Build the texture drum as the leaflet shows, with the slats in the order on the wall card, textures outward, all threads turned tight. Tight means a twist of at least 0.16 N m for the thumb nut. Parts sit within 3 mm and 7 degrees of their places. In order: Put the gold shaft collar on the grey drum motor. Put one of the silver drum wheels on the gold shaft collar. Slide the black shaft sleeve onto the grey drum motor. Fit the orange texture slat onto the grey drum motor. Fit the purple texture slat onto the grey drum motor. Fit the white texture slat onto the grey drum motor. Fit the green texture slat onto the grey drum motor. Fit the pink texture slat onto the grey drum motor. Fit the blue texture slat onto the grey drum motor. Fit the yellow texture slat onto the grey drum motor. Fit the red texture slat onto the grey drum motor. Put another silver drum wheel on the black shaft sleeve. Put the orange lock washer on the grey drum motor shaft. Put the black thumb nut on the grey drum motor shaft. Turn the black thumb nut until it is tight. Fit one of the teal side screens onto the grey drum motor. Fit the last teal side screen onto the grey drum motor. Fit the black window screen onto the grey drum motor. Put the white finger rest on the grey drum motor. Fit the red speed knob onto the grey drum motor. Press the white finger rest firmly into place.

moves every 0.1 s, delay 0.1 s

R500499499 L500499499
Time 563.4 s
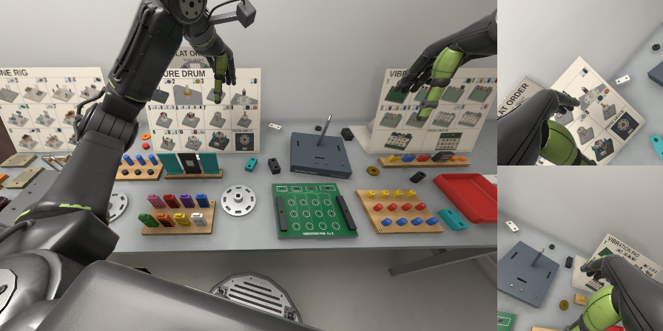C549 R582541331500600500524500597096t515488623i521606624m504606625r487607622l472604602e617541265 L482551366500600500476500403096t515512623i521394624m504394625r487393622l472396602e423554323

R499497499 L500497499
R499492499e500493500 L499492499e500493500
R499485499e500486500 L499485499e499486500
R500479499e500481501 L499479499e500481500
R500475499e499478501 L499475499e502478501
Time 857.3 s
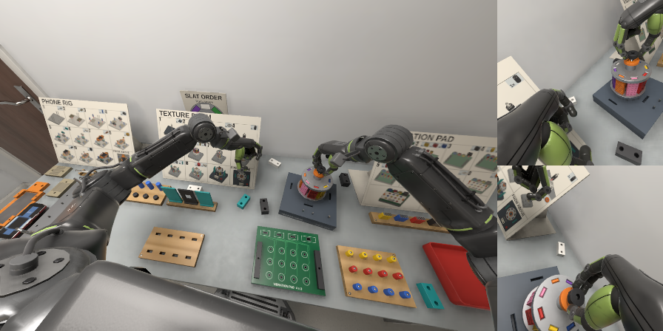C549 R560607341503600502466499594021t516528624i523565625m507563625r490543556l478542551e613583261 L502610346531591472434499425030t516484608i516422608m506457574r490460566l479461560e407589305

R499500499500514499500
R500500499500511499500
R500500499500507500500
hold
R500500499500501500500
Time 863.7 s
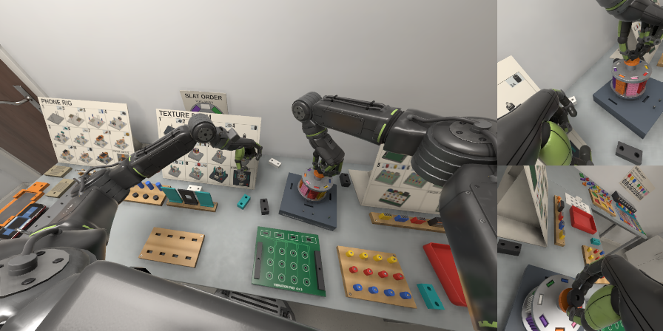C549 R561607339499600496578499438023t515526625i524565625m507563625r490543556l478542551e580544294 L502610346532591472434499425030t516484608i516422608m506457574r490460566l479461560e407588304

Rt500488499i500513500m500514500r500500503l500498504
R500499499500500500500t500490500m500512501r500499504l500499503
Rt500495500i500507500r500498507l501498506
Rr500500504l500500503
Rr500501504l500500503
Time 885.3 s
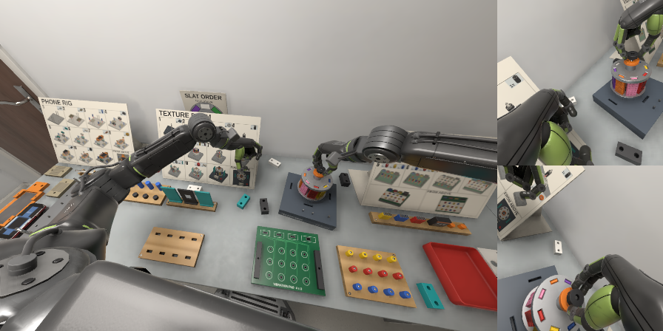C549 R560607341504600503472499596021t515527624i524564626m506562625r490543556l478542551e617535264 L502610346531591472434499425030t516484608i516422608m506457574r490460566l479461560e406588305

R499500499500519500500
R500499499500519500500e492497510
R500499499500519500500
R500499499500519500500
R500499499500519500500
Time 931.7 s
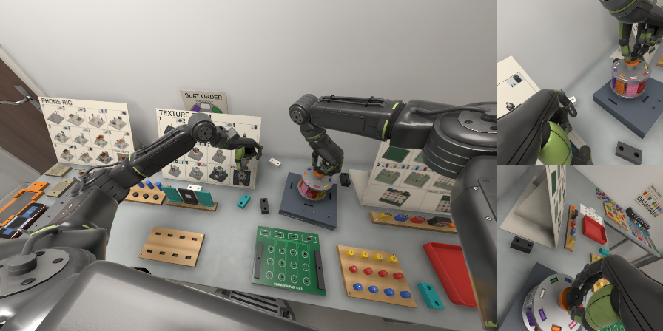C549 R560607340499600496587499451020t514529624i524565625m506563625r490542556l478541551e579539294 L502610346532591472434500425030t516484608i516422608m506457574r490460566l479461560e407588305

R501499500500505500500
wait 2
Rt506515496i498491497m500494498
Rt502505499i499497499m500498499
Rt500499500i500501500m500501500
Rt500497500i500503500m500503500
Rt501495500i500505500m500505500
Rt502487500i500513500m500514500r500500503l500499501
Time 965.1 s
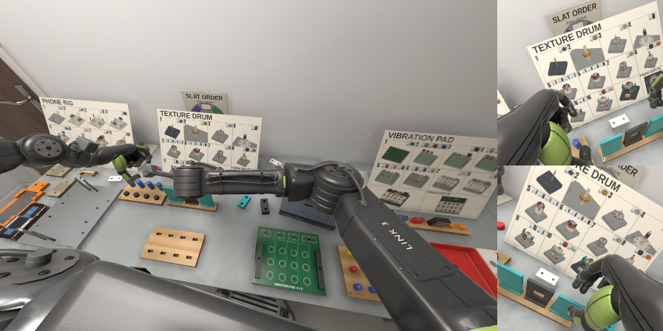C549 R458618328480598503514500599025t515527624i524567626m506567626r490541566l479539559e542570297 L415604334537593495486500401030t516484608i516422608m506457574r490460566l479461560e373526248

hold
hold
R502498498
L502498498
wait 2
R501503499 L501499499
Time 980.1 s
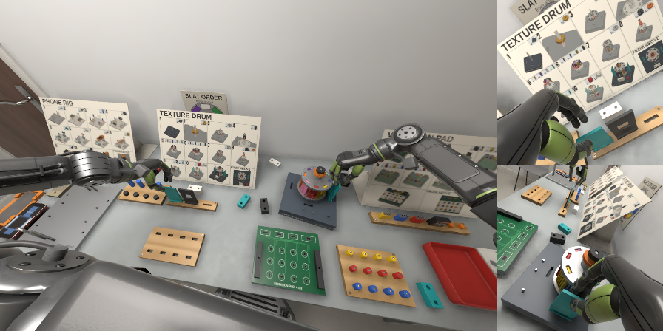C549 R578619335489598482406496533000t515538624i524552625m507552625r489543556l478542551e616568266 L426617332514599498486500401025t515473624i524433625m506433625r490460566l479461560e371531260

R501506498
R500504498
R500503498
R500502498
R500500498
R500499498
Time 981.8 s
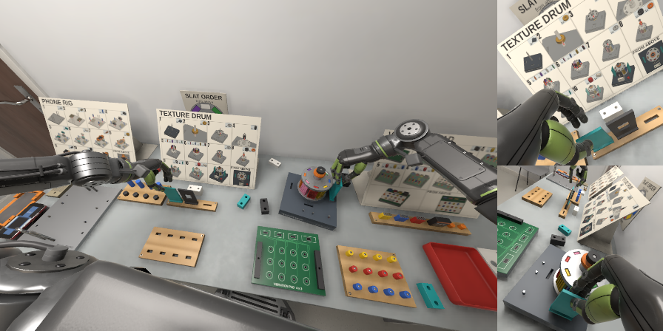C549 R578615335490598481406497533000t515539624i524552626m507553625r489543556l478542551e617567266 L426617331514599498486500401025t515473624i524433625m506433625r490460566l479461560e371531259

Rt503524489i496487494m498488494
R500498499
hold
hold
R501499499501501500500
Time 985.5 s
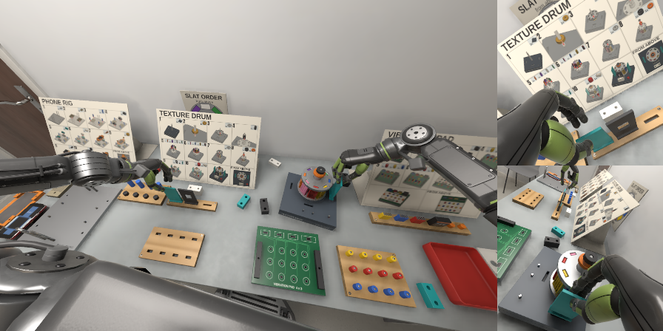C549 R578615335485598485408492539000t515538624i524553626m507553625r489543556l478542551e619568262 L426617332514599498487500401025t515473624i524433625m506433625r490460566l479461560e371531259

R500502499
R500501499
R501500499
hold
R500499499
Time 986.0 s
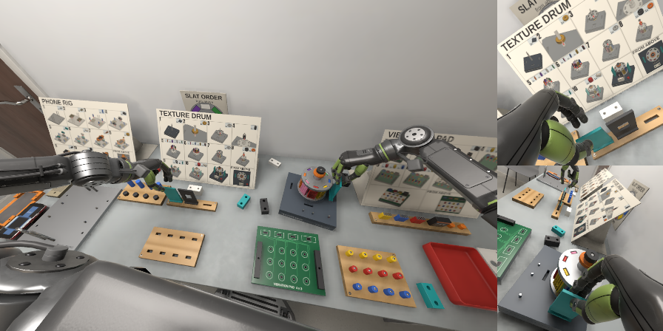C549 R578616335485598485408492539000t515538624i524553626m507553625r489543556l478542551e618569262 L426617331514599498487500401025t515473624i524433625m506433625r490460566l479461560e371531259

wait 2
R500501499
R500502499
R501502499
R501502499500499500500
R500502499
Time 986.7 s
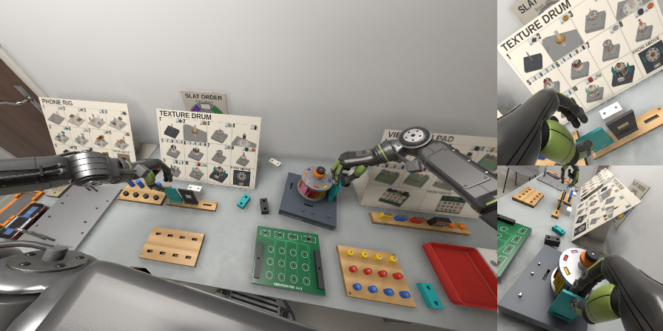C549 R578617335485598485408492539000t515538624i524553626m507553625r489543556l478542551e618569262 L426617331514599498487500401025t515473624i524433625m506433625r490460566l479461560e371531259

R500502499
R500502498
R500503498
hold
hold
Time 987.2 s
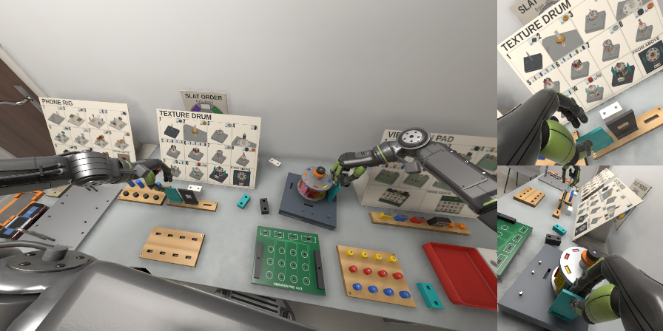C549 R578619335485598485408492538000t515538624i524553626m507553625r489543556l478542551e618570263 L426617332514599498487500401025t515473624i524433625m506433625r490460566l479461560e371531259

R500504498t504519493i497489496m499491496
R500505498t505529487i496484493m498487493
R500506498t505532484i495483492m498485492
R501507498t505533483i494483491
R501508498i491484492
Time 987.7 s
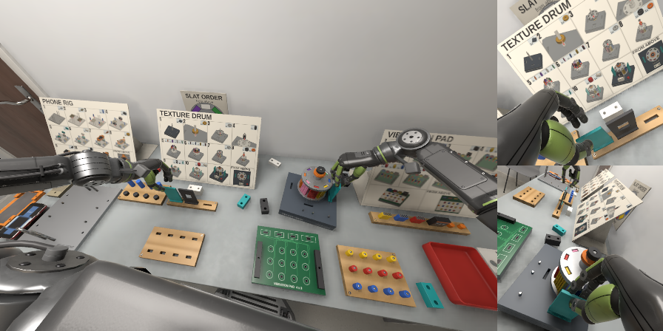C549 R578619335485598486408491538000t517537624i528550625m505552625r489543556l478542551e618570263 L426617332514599498487500401025t515473624i524433625m506433625r490460566l479461560e371531260

R500508497
R500509497
R500510497
hold
hold
R499509497t501528487i496486494m497488493
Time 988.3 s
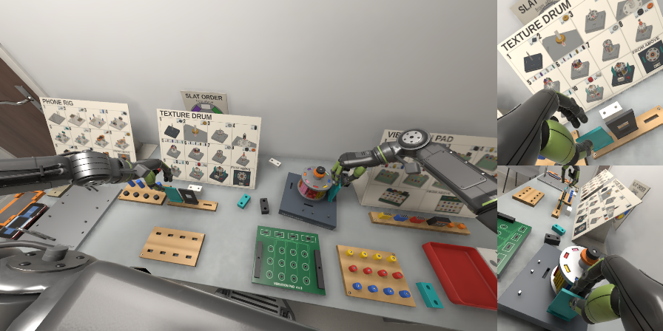C549 R579619336484598486408491538000t517538624i524552625m508552625r489543556l478542551e618570263 L426617332514599498487500401025t515473624i524433625m506433625r490460566l479461560e371531260

R499507497t501525489i497487494m498489494
R500506497t501523491i497488495m500490495e501498500
R500504499t502521492i497490496m502491496 L501499500
R499502498t501520492
R499501498t501519493i498490496m499492496
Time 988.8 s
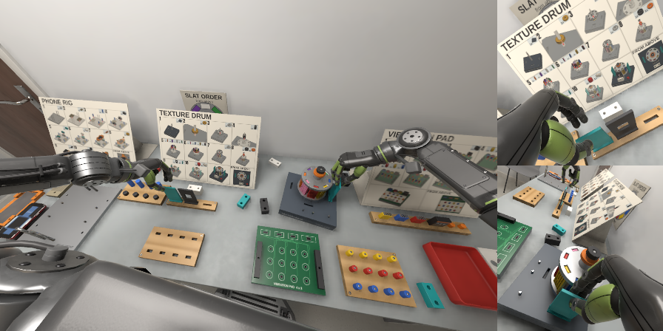C549 R578618335485598485408491538000t516538624i523552626m506552625r489543556l478542551e618569263 L426617332514599498487499401025t515473624i524433625m506433625r490460566l479461560e371531259

R500500498i498491496
R499498498t501518493
Ri498492497
hold
Rt501517494m499492496
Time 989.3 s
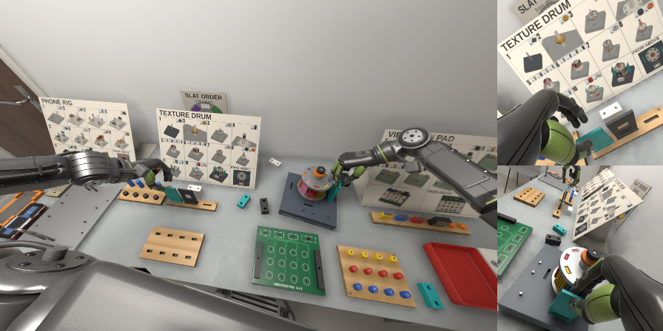C549 R578618335485598484408492538000t516537624i524552626m506552625r489543556l478542551e618569262 L426617331514599498487499401025t515473624i524433625m506433625r490460566l479461560e371531259

hold
hold
R501500499
R501500500
R500500500
hold
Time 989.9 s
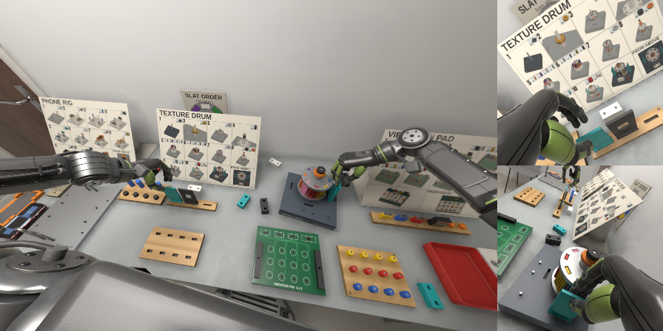C549 R578618335485598484408492538000t516537625i524552626m505552625r489543556l478542551e618569263 L426617331514599498487500401025t515473624i524433625m506433625r490460566l479461560e371531259

hold
R501500499t501509497i499496498m500496498
R502500498t500499500i500499500m500499500
Rt500498500i500502500m500502500
Rt500496500i500504500m500504500
hold
Ri500503500m500504500
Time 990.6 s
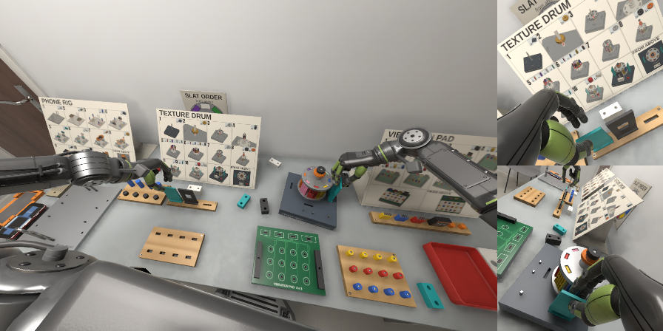C549 R579618335485598484408492538006t516533625i524555626m505554625r489543556l478542551e618569263 L426617331514599498487499401025t515473624i524433625m506433625r490460566l479461560e371531259

Rt500501500
Rm499504501
hold
R500498499m500504502 L500501499
R500496499 L500504500
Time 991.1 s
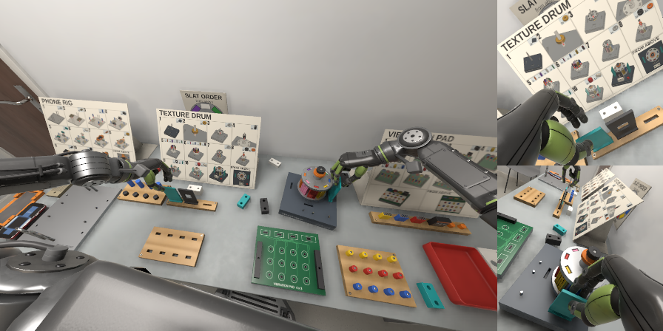C549 R579618335485598484408492538007t516534625i524557626m505556625r489543556l478542551e618569263 L426617332514599498486500401025t515473624i524433625m506433625r490460566l479461560e371531259

R500494499 L500507500501500500500
R500492499 L499508500
R500492499i500503500m500500499r500499502l500499502 L499507500
R500492498t499501500i500502500m501499499r501497504l501498503 L500507500500500501500
R501490498r500498506l501498506 L501506500
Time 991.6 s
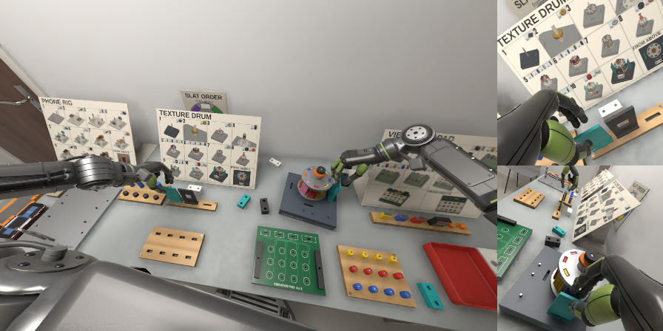C549 R578615335485598484408492538009t516534625i524558626m505559626r490542557l478541552e619568262 L425621332514599498486500401025t515473624i524433625m506433625r490460566l479461560e371534260

R502487499i499500500r500499504l500500504 L500506500
R504485498l500500503 L499505500
R506486497501502500500r500500502l500500502
R510488496501505499500
R513491495501507498500r500500502
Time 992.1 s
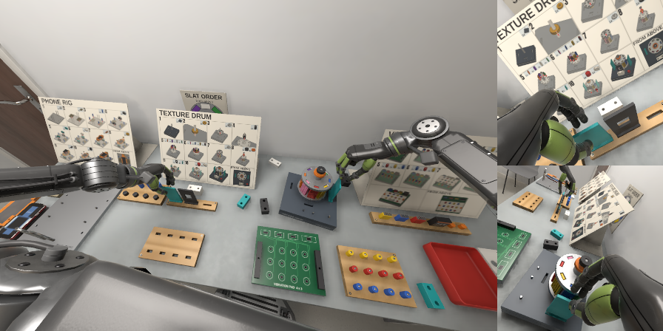C549 R580609334485598485409492540009t516535625i523559626m506558625r490540563l478540558e620565261 L425624332514599498486500401025t515473624i524433625m506433625r490460566l479461560e370536261

R517494493501510498500r500500502l500500501
R521495491501512498500r500500502
R523495491502512497500e512492477
R523495491502512496500l501499501e510492478
R522495491501513497500e509493479
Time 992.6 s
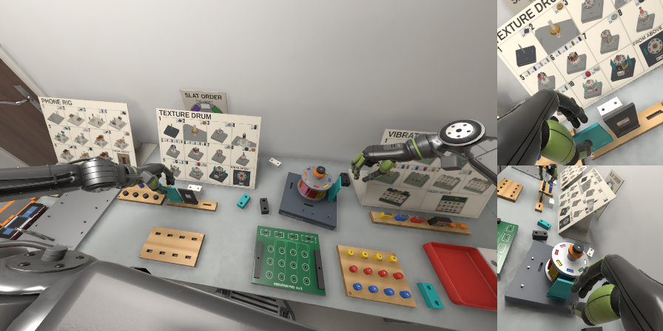C549 R591606331488599491418495557009t516535625i523559626m506558625r490540566l478540559e625562251 L425624332514599498486500401025t515473624i524433625m506433625r490460566l479461560e370536261

R522496492501513497500
R522496492501512497500
R521494492501512497500
R517496493500510497500
R512497495500507498500
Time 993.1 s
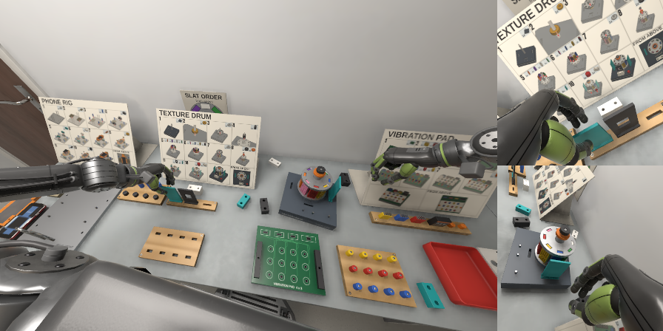C549 R603604327492599494434499575009t516535625i523559626m506558625r490540566l479539560e630559240 L425624333513599498486500401025t515473624i524433625m506433625r490460566l479461560e370536262

R506498497500504499500
R502498498
hold
R500499499
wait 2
R500499499 L500500499
hold
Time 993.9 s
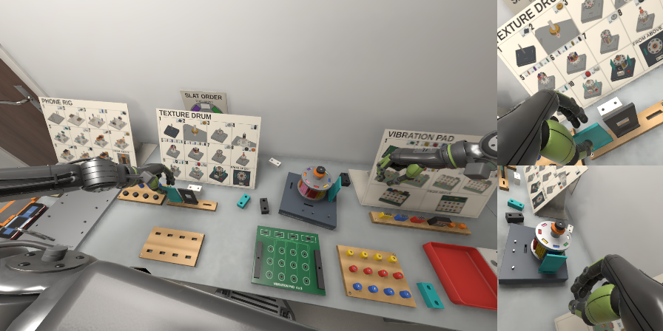C549 R605603326493600495438500578009t516535625i523559626m506558625r490540566l479539560e630558237 L425624333513599498486500401025t515473624i524433625m506433625r490460566l479461560e370537262

hold
hold
Lt500495500i500505500m500504500
hold
Li500506500m500505500
Lt500496500i500506500m500505500
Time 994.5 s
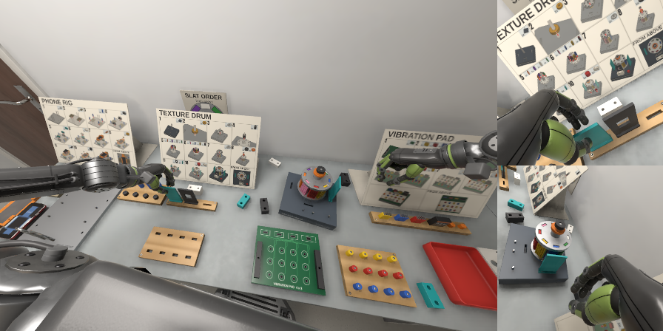C549 R605603326493600495438500578009t516535625i523559626m506558625r490540566l479539560e630558237 L425624333514599498486500401017t515469624i524438626m506437625r490460566l479461560e370537262

Li500506500m500505500
Lt500496500i500506500m500505500
Lt500496500i500506500m500505500
Lt500496500i500506500m500505500
Lt500496500m500505500
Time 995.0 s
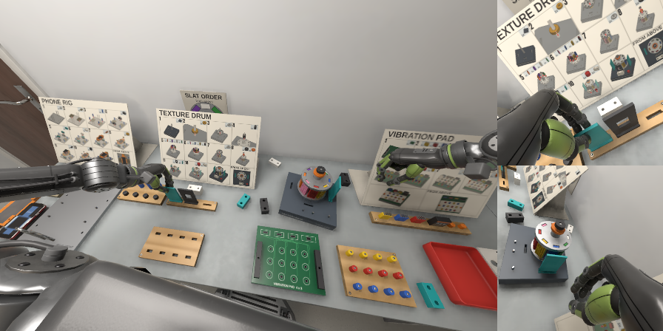C549 R605603326493600495438500578009t516535625i523559626m506558625r490540566l479539560e630558237 L425624333513599498486500401004t515464624i524446626m506444625r490460566l479461560e370537262

Lt500499500m500501500
Lt500493498i498505498m500501499r500500499l500500499
Lt501488495i498507497m500503497r500500497l501500497
Lt502484494i498508496m500505496
Lt502486495r500500497l501499497
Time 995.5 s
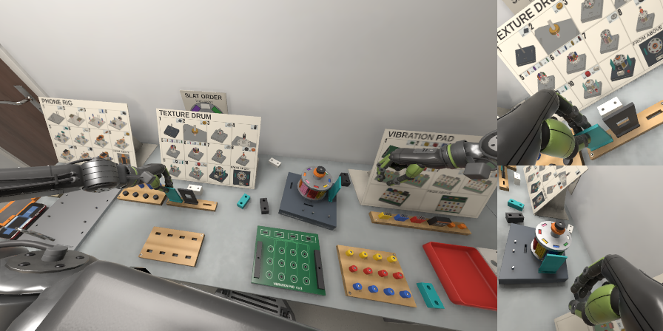C549 R605603326493600495438500578009t516535625i523559626m506558625r490540566l479539560e630558237 L425624333513599498486500401001t515463624i524448626m506446625r490460565l479461558e370537262

Li497509497m499506498r500500497l501500497
Li497509497r500500497
Lr500500497l500500498
hold
Lt502486495r500499497l500500498
L500498499
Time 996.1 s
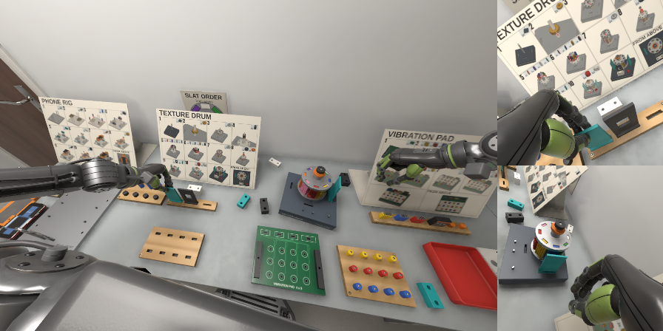C549 R605603326493600495438500578009t516535625i523559626m506558625r490540566l479539560e630558237 L425624333513599498486500401000t515463624i524448626m506447625r490460560l479461554e370537262

L500496499r500499498l500499498
L500494499
L500494499
L500494499r500499499l500499499
L500494499
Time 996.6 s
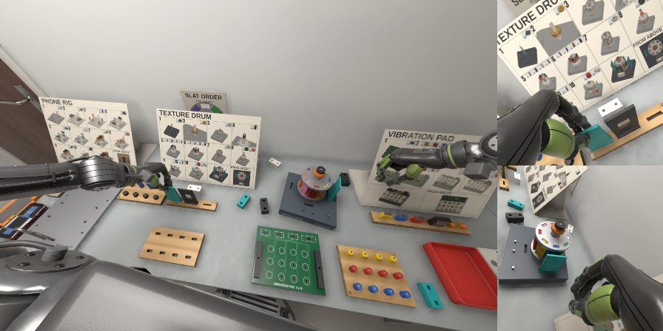C549 R605603326493600495438500578009t516535625i523559626m506558625r490540566l479539560e630558237 L425622333513599498486500401000t515463624i524448626m506447625r490459557l479460552e370536261

L500493499
L500491498r499499499l500499500
L500490498
L500489499
L499491499
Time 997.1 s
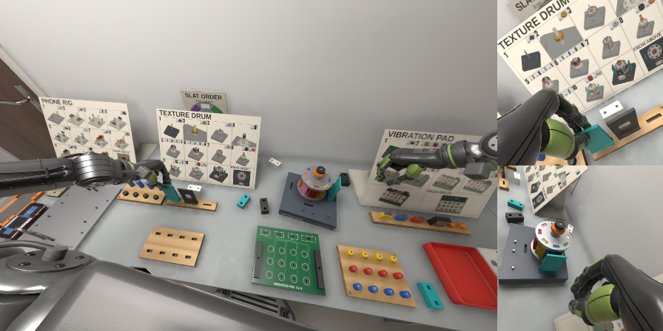C549 R605603326493600495438500578009t516535625i523559626m506558625r490540566l479539560e630558237 L425619333513599498486500401000t515463624i524448626m506447625r490458556l478458551e371533260

L499495499
hold
hold
L501493506500502500500
L502488513501505500500
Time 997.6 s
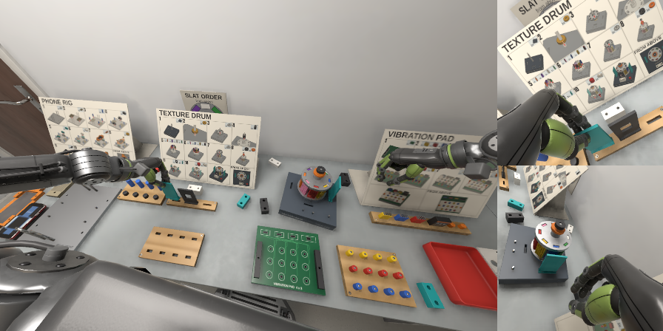C549 R605603326493600495438500578009t516535625i523559626m506558625r490540566l479539560e630558237 L425616333513599498486500401000t515463624i524448626m506447625r490458556l478458551e371531259

L502486516500506500500
L504485516500507500500
L508485514501508500500
L511487510501509500500
L517491505501511499500
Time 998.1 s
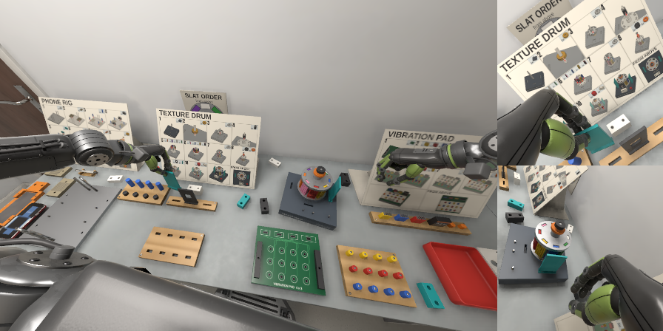C549 R605603326493600495438500578009t516535625i523559626m506558625r490540566l479539560e630558237 L427610341513599497475500403000t515463624i524448626m506447625r490458556l478458551e371532263

L523494502501512499500
L530496499501514500500
L534497498501515500500
L536497498500516499500
L536496499500516499500
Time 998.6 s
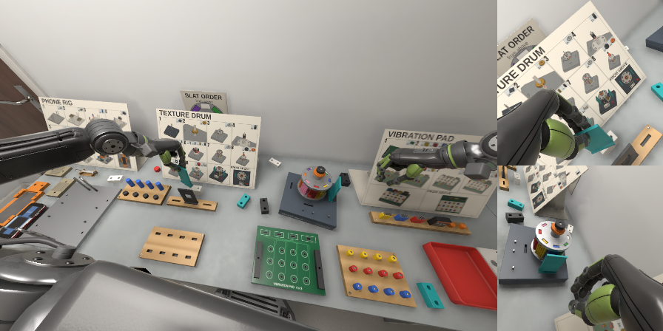C549 R605603326493600495438500578009t516535625i523559626m506558625r490540566l479539560e630558237 L441607342513599495452502412000t515463624i524448626m506447625r490458556l478458551e371548270

L536496498501517499500e516551524
L536496497501517499500
L537496498501516499500
L539497499501516500500
L540497500501516500500
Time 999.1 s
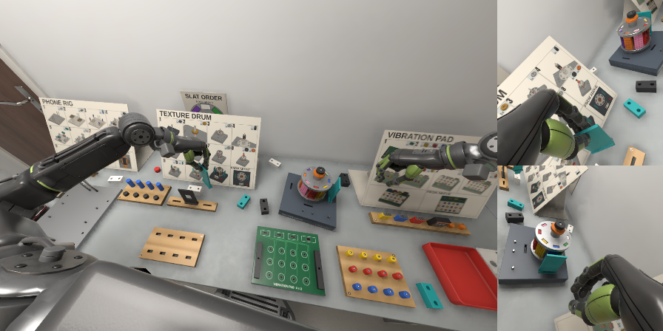C549 R605604326493600495438500578009t516535625i523559626m506558625r490540566l479539560e630559237 L461606342512599492427504432000t515463624i524448626m506447625r490458556l478458551e380575283

L542497501500517499500
L543497502500517499500
L543498502500516499500
L542499503501515500500
L542499503501515500500
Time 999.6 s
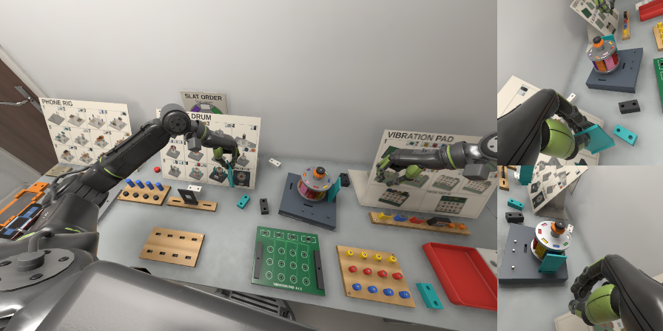C549 R605604326493600495438500578009t516535625i523559626m506558625r490540566l479539560e630559237 L484605343510599489409504458000t515463624i524448626m506447625r490458556l478458551e399587300

L542499503500515499500
L542499504500515499500
L542499504501516500500
L543500504501515500500
L542500504500514500500
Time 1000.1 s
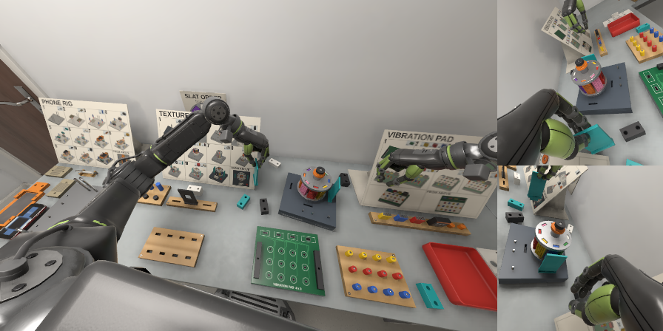C549 R605604326493600495438500578009t516535625i523559626m506558625r490540566l479539560e630558237 L508605345506599487401504487000t515463624i524448626m506447625r490458556l478458551e423588313

L541500504500514499500
L534501503501513499500
L528501501501510499500
L524501500500508500500
L522503499500508500500
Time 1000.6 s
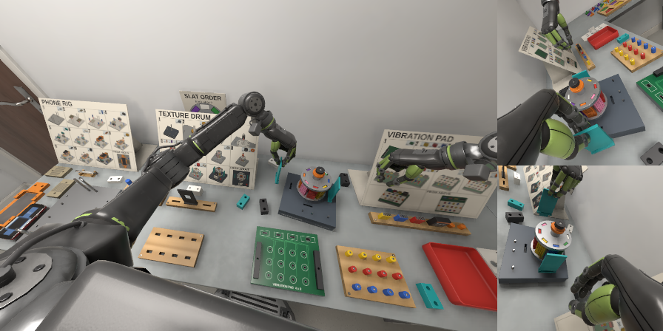C549 R605604326493600495438500578009t516535625i523559626m506558625r490540566l479539560e630558236 L528607347503599486401505511000t515463624i524448626m506447625r490458556l478458551e445584319

L521505498501507499500
L521506497501506499500
L516506497500505500500
L510505497500503500500
L506506498
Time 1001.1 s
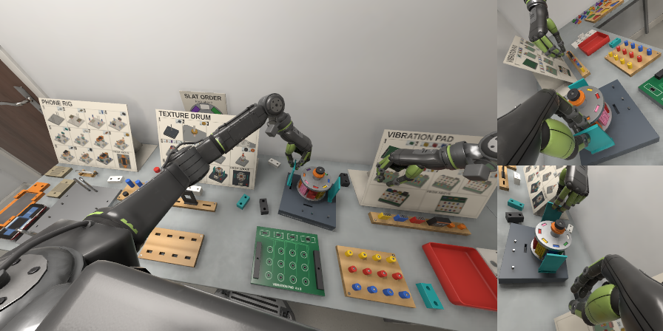C549 R605604326493600495438500578009t516535625i523559626m506558625r490540566l479539560e630558236 L540610347501599485403504524000t515463624i524448626m506447625r490458556l478458551e458581319

L503508498501501500500
L501505498
hold
L499499499
hold
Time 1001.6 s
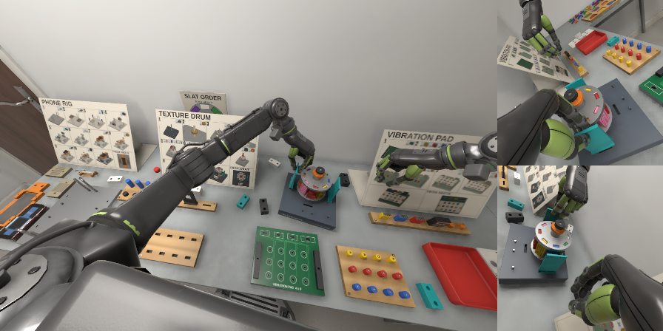C549 R605604326493600495438500578009t516535625i523559626m506558625r490540566l479539560e630558236 L542613346500599486403504526000t515463624i524448626m506447625r490458556l478458551e461582319

hold
hold
L498498499
L497498499
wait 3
L498500500499500499500
L498502501499500498500
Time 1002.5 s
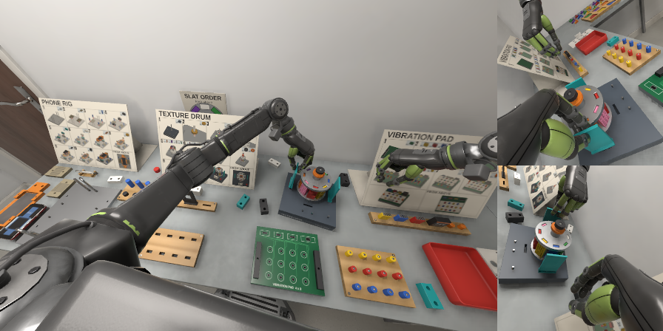C549 R605604326493600495438500578009t516535625i523559626m506558625r490540566l479539560e630558236 L542613346500599486403504526000t515463624i524448626m506447625r490458556l478458551e460582319

L498503501500499498500
L498502500500499498500
hold
L499499499
hold
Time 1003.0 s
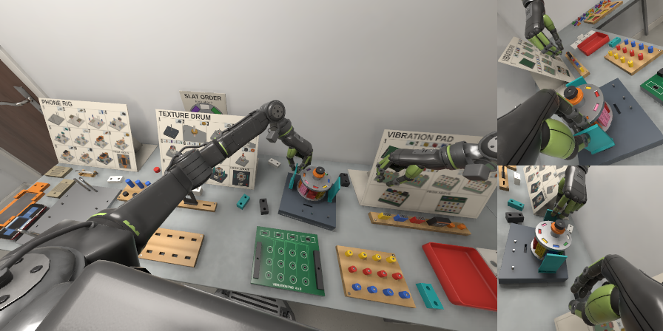C549 R605604326493600495438500578009t516535625i523559626m506558625r490540566l479539560e630558236 L542615347503599485403507525000t515463624i524448626m506447625r490458556l478458551e460583318

hold
L499499499
L500500499
L500501499
L499502499
L498503499
L498503499
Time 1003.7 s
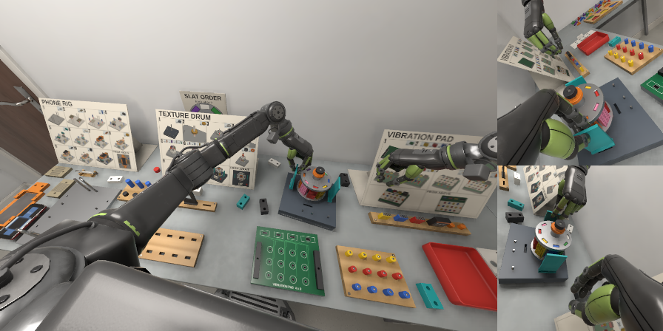C549 R605604326493600495438500578009t516535625i523559626m506558625r490540566l479539560e630558236 L542616347503599485403507525000t515463624i524448626m506447625r490458556l478458551e460584318

L499502499
L499502499
L499503499
L498503499
L499503499
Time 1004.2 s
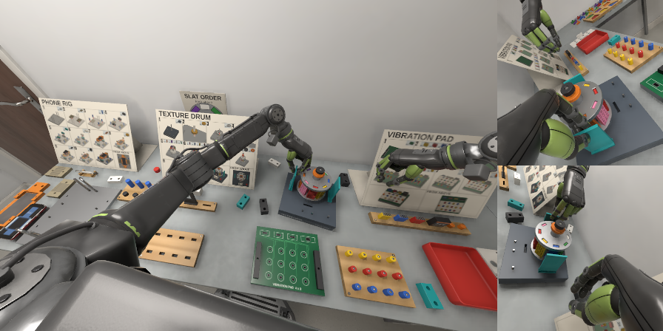C549 R605604326493600495438500578009t516535625i523559626m506558625r490540566l479539560e630558236 L542618347503599485403507525000t515463624i524448626m506447625r490458556l478458551e460584318

L499502499
L499502499
L499503499
L499504499
hold
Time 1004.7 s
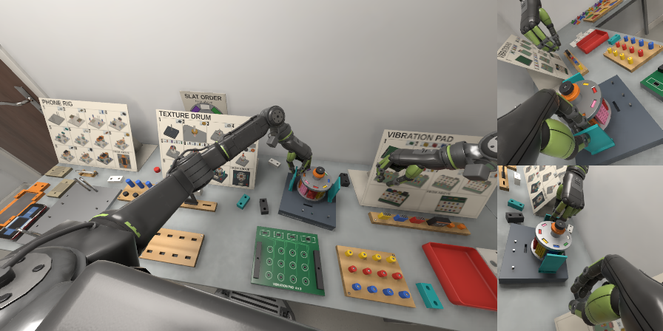C549 R605604326493600495438500578009t516535625i523559626m506558625r490540566l479539560e630558237 L543619347504599485403508525000t515463624i524448626m506447625r490458556l478458551e460585318

L498503499
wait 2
L498502499
L498500499t501490497i498506498m500504498
L498500500t500496499i500502499m500501499
L497500500t500501500i500499500m500499500
Lt500503500i500497500m500497500
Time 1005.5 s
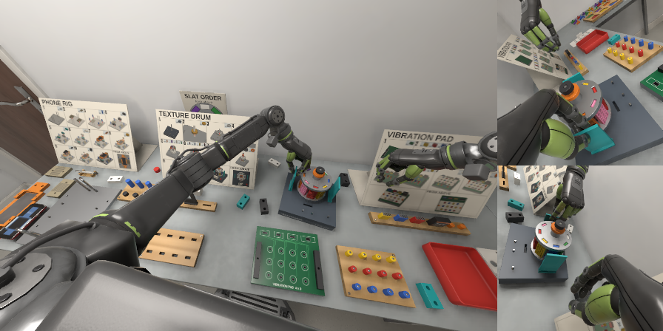C549 R605604326493600495438500578009t516535625i523559626m506558625r490540566l479539560e630558237 L542619347504599485403507525001t515463624i524448626m506446625r490458556l478458551e460585318

Lt500503500i500497500m500497500
hold
L499499499
Lt500498500i500499500m500498501
Lm500497501
hold
L499497499
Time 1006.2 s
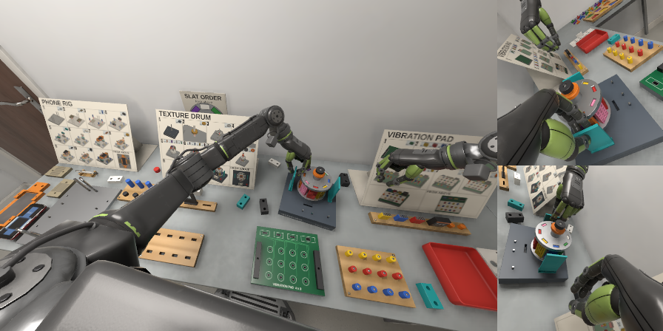C549 R605604326493600495438500578009t516535625i523559626m506558625r490540566l479539560e630558237 L542619347503599485403507525006t515465624i524444626m506444624r490458556l478458551e460585317

L499494499
L499492500m499498501
L499492500i500496500m500499500r500502502l500501501
L498492499t500501500i500497500r500502506l501502505
L498491499r500500505l500501503
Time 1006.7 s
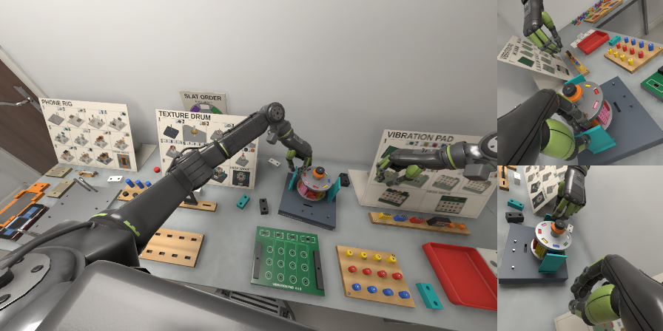C549 R605604326493600495438500578009t516535625i523559626m506558625r490540566l479539560e630558236 L542616347503599485403507525008t515464624i524442626m506441625r490459557l478459552e460584318

L497488499r500500503l501501505
L496485498i500500499r500500502l501501504
L492485498501500500500r500500502
L488487497r500500502l500500502
L482491495502500500500r500500502l500500501e481500503
